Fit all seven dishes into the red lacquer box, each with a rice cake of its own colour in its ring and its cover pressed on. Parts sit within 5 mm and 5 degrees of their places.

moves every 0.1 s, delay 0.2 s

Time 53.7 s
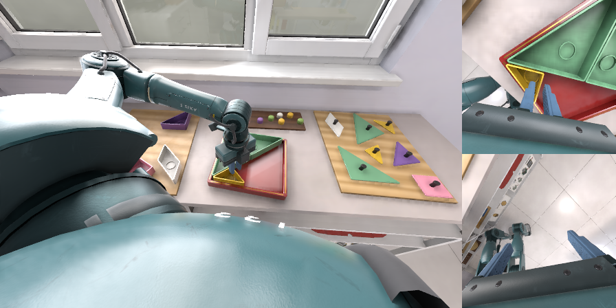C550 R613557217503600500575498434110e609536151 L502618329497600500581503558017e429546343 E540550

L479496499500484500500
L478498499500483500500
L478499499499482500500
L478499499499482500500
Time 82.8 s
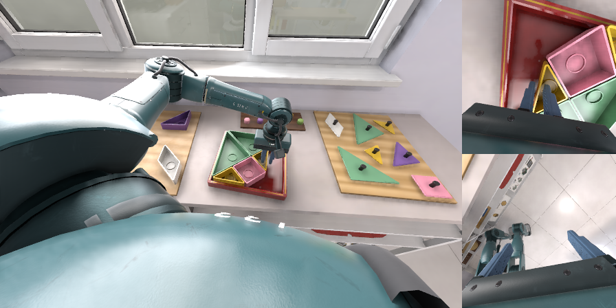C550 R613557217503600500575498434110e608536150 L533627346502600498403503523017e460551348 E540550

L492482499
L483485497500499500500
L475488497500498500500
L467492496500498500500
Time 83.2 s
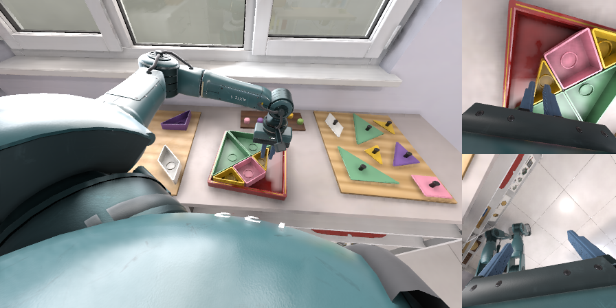C550 R613557217503600500575498434110e608536150 L531620346502600498403503523017e457548348 E540550

L460495495499498500500
L456496493499497500500
L455496492
L456497493500498501500
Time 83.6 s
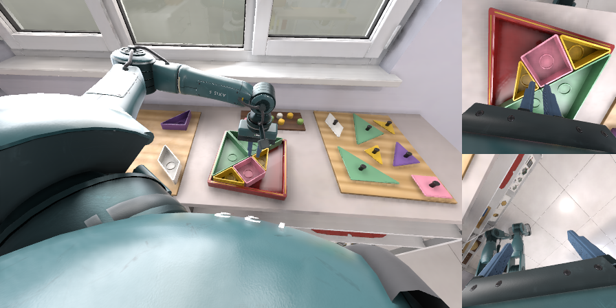C550 R613557217503600500575498434110e608535150 L515616344503600498402503519017e438545346 E540550

L456498495500497501500
L455499495500497501500
L455499494500498500500
L455498493499498500500
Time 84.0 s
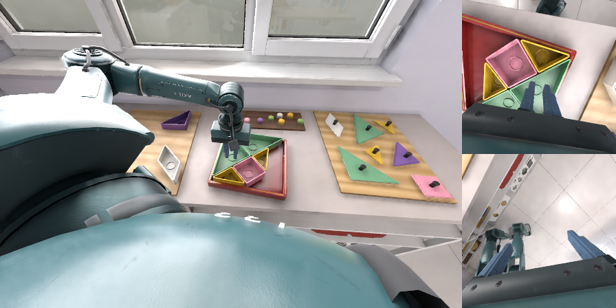C550 R613557217503600500575498434110e608535150 L495615341503600498401503515017e419543337 E540550

L455498493499497501500
L456498493500497501500
L457499494500498500500e465495460
Re500501500 L463502494500498500500e472497463
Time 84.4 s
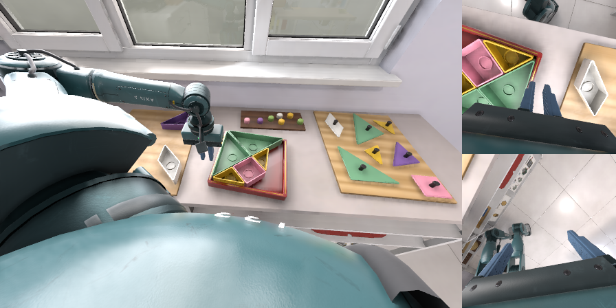C550 R613557217503600500575498434110e608535150 L475614338503600498401503511017e401540322 E540550

L469505494
L475508495
L478510496
L484509497
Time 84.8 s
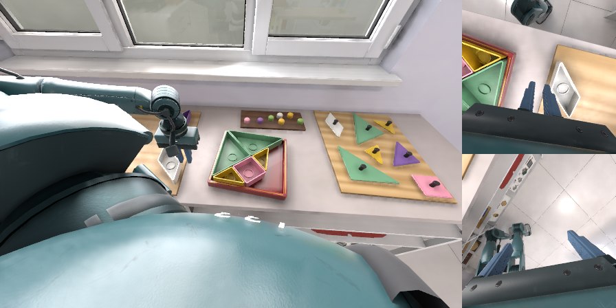C550 R613557217503600500575498434110e609536151 L460615335503600498400503509017e391538308 E540550

L489508498500499500500
L494506499
L497504500
L499502500
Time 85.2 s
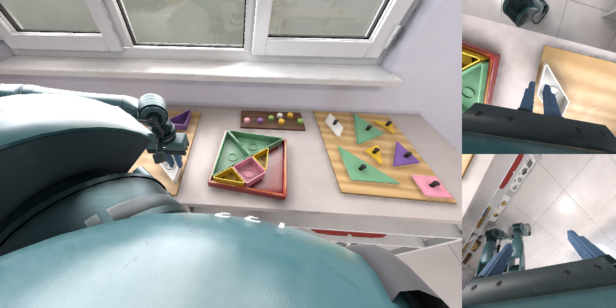C550 R613557217503600500575498434110e608536151 L453619334503600498400503508017e389537304 E540550

L500501499
hold
hold
hold
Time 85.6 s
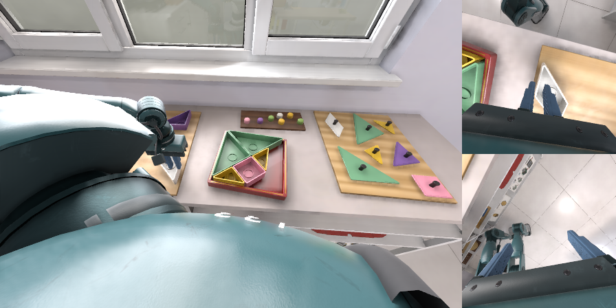C550 R613557217503600500575498434110e608536151 L453620334503600498400503508017e388537303 E540550

L500502499
L500505498
L500509498
L501512498
L501514499
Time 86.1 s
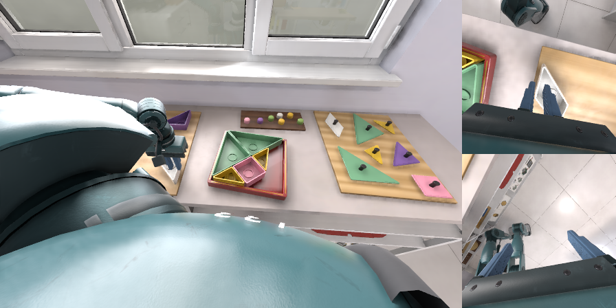C550 R613557217503600500575498434110e608536151 L453621333503600498400503508017e389537304 E540550

L501513500
L500510500
L500507500
hold
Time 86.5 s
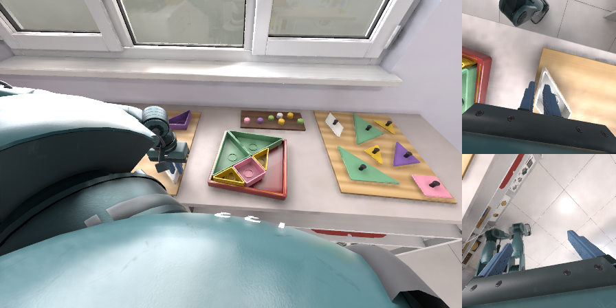C550 R613557217503600500575498434110e608536151 L453626333503600498400503508017e390537307 E540550

hold
L500500500
hold
L500500500500500500483
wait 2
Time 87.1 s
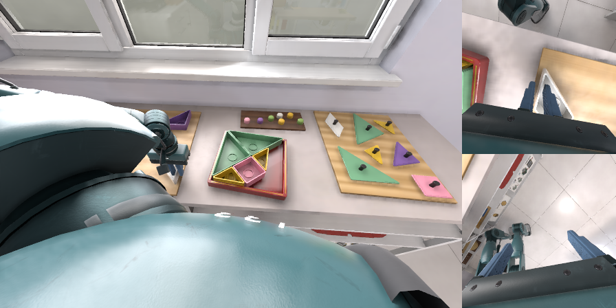C550 R613557217503600500575498434110e608536151 L453628333503600498400503508017e391537308 E540550

hold
hold
hold
hold
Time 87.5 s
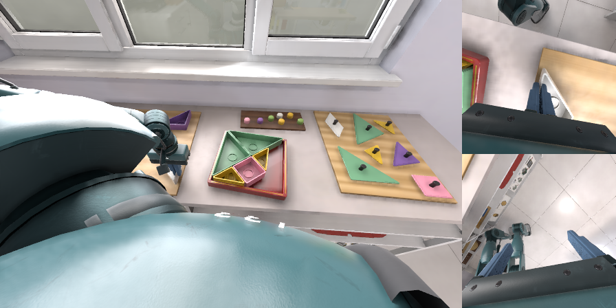C550 R613557217503600500575498434110e608536151 L453628333503600498400503508002e391537308 E540550

hold
L500498500
L500495500
L500490500
L500486500
L500481501
L500478500500501501500
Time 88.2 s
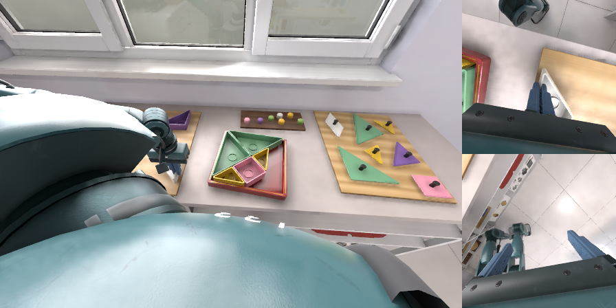C550 R613557217503600500575498434110e608536151 L453625333503600498400503508002e390537306 E540550

L505479500500503501500
L512483499500504500500e502505504
Re500499500 L521487500500507500500
L528492501500509500500
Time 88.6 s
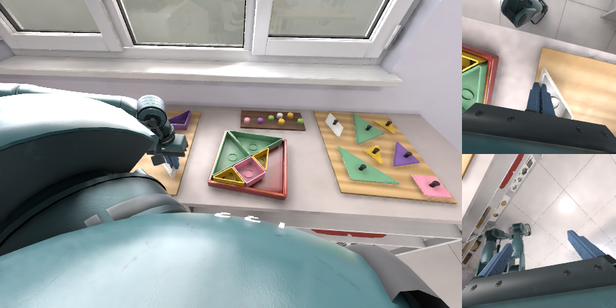C550 R613557217503600500575498434110e609536151 L455616333503600498401503511002e389537305 E540550

L535496503500512500500
L539500505500513500500
L542501504500513500500
L543502502500513500500
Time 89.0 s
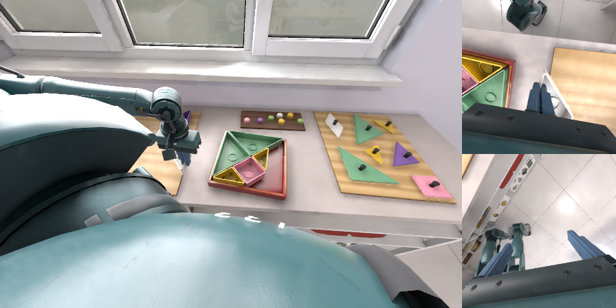C550 R613557217503600500575498434110e608535150 L466613333502600498403503524002e395539315 E540550

L543501502500513500500
L541499502500513499500
L541499502500514499500e539503526
Re500501500 L541499501501514500500e542501524
